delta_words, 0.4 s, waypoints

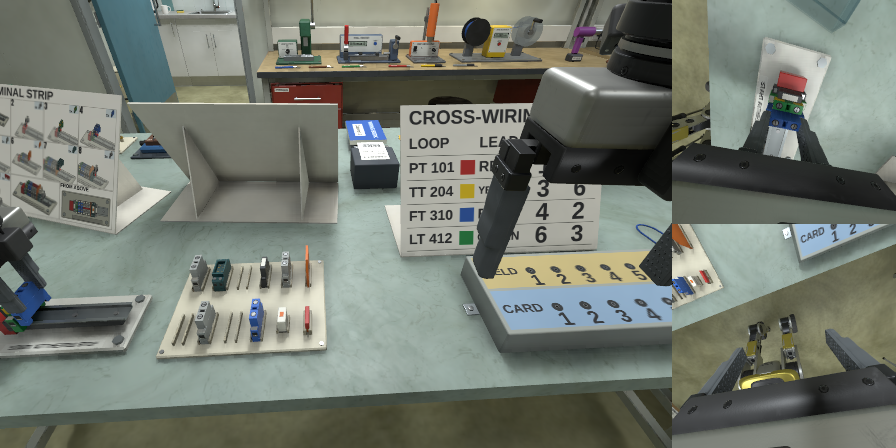R 168 160 169, 0 100 0, 100 0 -6, 110. L -469 382 334, -1 100 0, -7 0 100, 37. Base. Camera 467, 0 60 80, 100 0 0

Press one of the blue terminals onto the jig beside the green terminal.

L left 4 down 16 tipnear 1 cw 1 close 10 B500500500
